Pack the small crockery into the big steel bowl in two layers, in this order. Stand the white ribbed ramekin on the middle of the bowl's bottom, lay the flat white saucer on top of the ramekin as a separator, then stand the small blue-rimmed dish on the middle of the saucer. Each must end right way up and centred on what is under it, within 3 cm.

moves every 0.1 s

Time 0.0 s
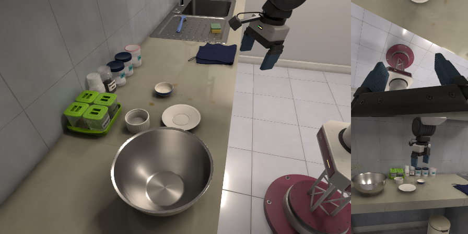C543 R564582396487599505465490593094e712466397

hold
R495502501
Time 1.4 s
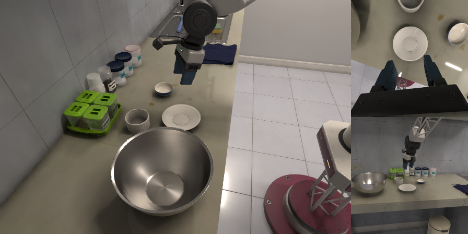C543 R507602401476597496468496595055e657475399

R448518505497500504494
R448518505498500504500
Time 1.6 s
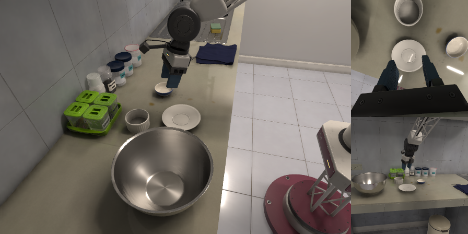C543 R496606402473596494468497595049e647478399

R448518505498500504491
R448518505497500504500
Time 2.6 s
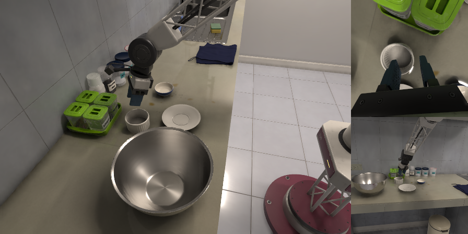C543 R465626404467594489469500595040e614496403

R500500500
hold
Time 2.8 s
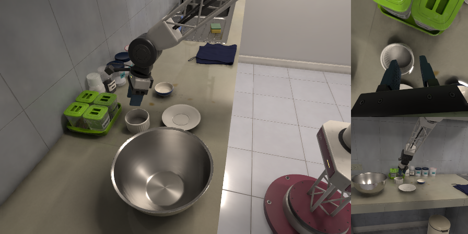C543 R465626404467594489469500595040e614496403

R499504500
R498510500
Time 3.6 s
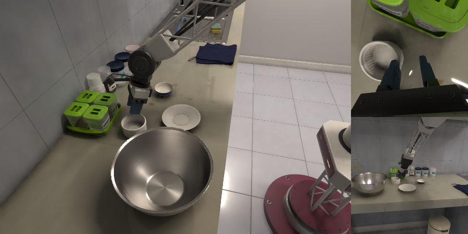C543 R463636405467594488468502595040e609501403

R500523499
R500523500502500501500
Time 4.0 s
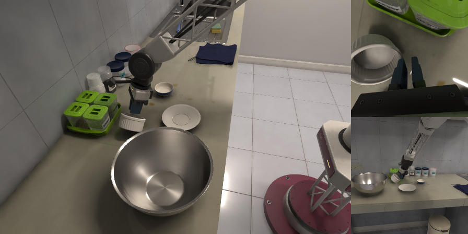C543 R464642404469594487468503595005e608502403

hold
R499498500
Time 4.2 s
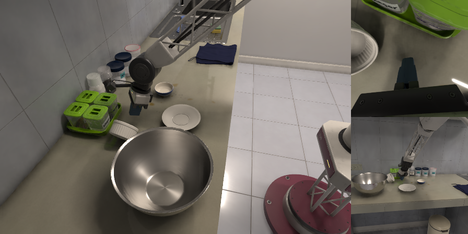C543 R463642404467594488468501595000e606503403

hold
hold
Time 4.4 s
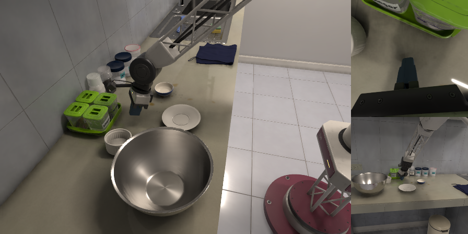C543 R463642404467594489468500595000e606503403

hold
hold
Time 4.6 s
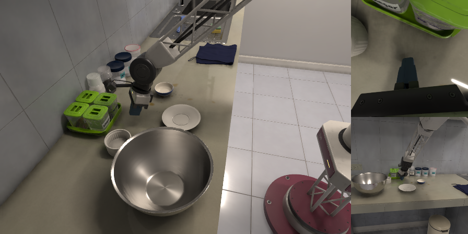C543 R463642404467594489468500595000e606503403

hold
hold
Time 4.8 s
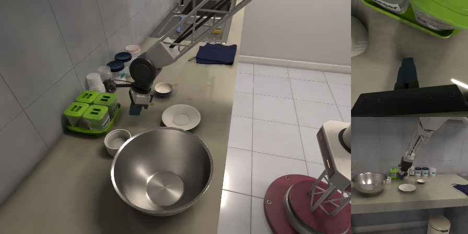C543 R463642404467594489468500595000e606503403

R499493497500501500514
R497484493500501500527
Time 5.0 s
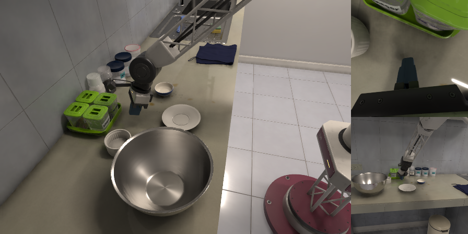C543 R463640403466594489469500595000e607503403

R493473487500501500500
R490468481500502500534
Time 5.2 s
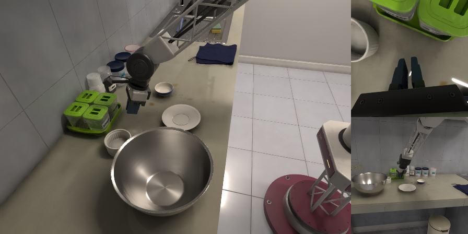C543 R461634400466594489470500595018e608501401

R486470471500502500500
R483478464
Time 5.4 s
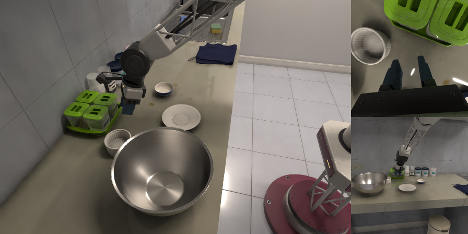C543 R458628393466594490471500596034e609500399

R482488460500501500500
R483496463
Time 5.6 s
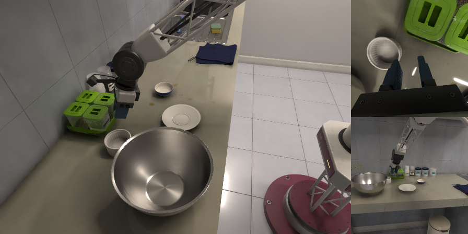C543 R454626385466594490472500596034e607500395

R487501471
R491500481
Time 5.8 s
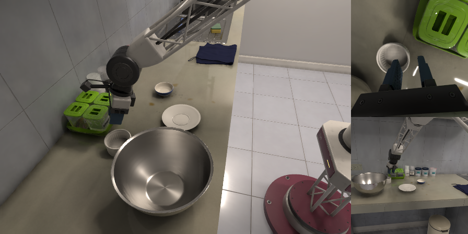C543 R452626380466594490472500596034e605502392

R496500490
hold
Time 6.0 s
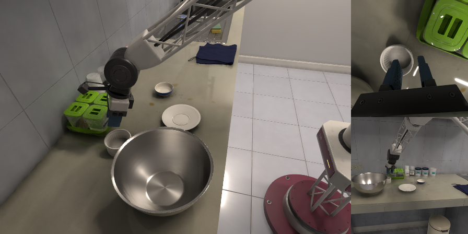C543 R451626378466594490472500596034e604503391

R500500500500500501500
hold
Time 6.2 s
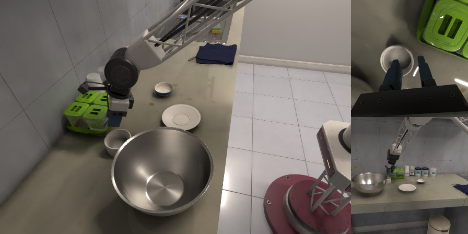C543 R451626378465593490472500596034e605503391

hold
hold
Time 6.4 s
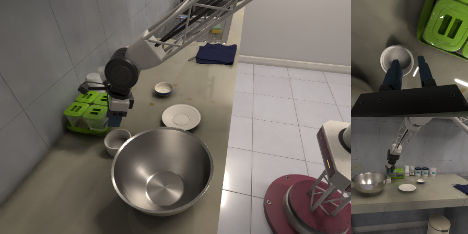C543 R451626378465593490472500596034e605503391

hold
R499506500
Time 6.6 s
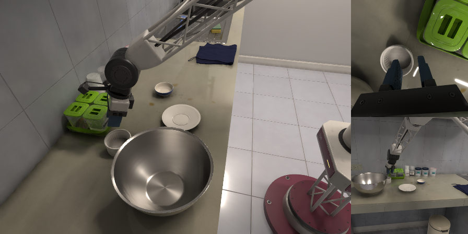C543 R451627378465593490472500596034e605503391

R499513500
R499522500
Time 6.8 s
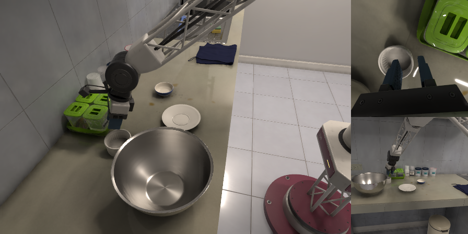C543 R451630378465593490472500596034e603504391

R499525500
R499524500
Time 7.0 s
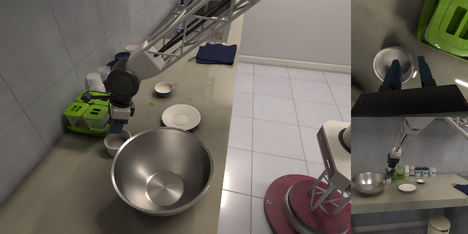C543 R451636378465593490472500596034e601506391

R499519500
R500516500
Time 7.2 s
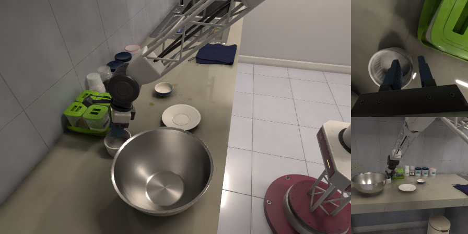C543 R451640378465593490472500596034e599508391

R500513500
R500507500
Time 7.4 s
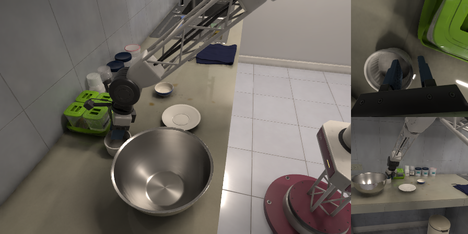C543 R451642378465593490472500596034e598509391

hold
hold
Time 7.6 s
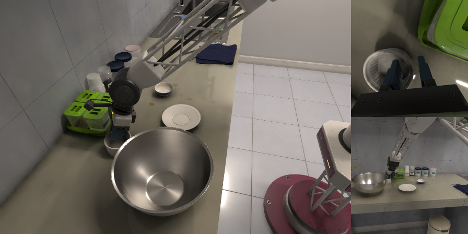C543 R451642378465593490472500596034e598509391

R500500500500500500466
hold
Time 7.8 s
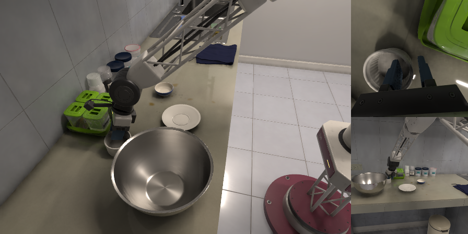C543 R451642378465593490472500596034e598509391

hold
hold
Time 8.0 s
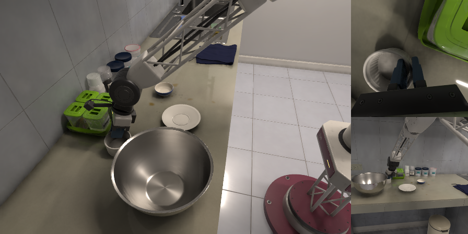C543 R451642378465593490472500596012e598509391

hold
hold
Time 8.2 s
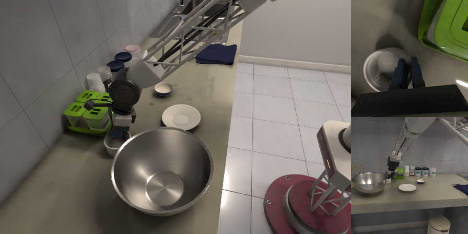C543 R451642378465593490472500596011e598509391

hold
hold
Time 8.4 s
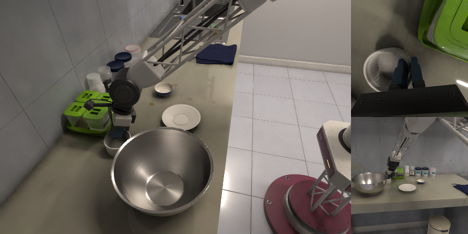C543 R451642378465593490472500596011e598509391

R500492500
R500481500
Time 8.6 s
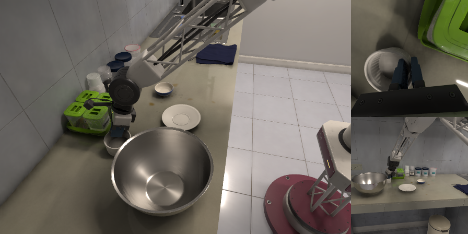C543 R451640378465593490472500596011e598509391

R500467500
R500459500
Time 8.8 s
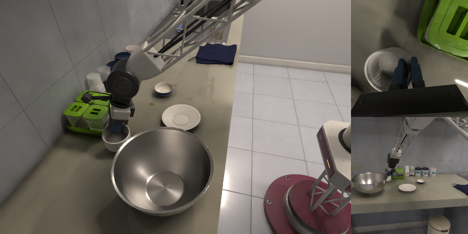C543 R451633378465593490472499596011e601506391

R500461500
R500470500
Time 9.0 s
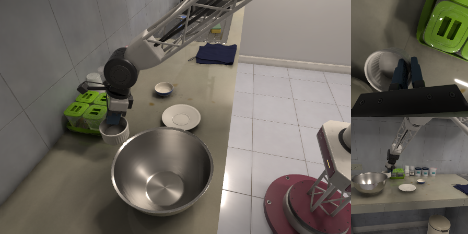C543 R451625378465593490472500596011e604503391

R500484500
R500494500
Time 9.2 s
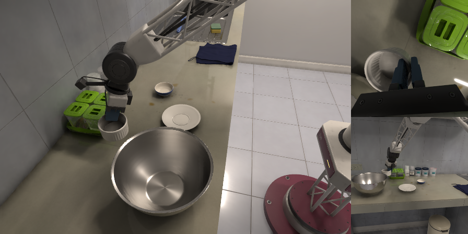C543 R451622378465593490472500596011e606501391

hold
hold
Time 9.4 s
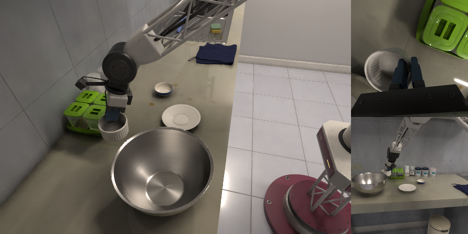C543 R451622378465593490472500596011e606501391

R502491497499499500500
R505481494499498500500
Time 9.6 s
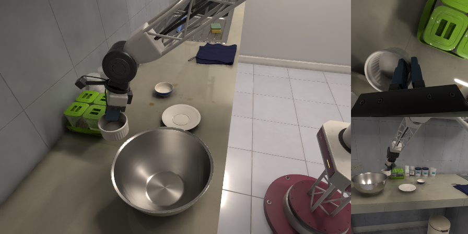C543 R451620377465593489471500596011e606501391

R510468489499496499500
R515462483499495499500
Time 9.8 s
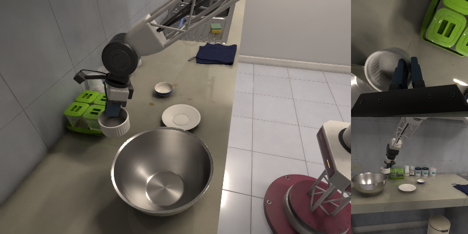C543 R454613375466593488468501595011e610498391

R521461475499494499500
R528468468499492499500
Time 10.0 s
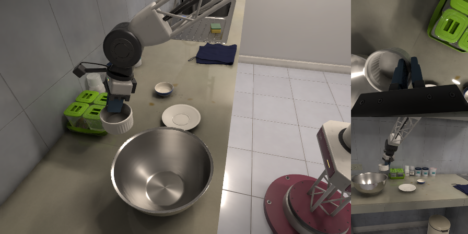C543 R459605369467593486464501593011e615494389

R532475463499491499500
R535484460498491499500
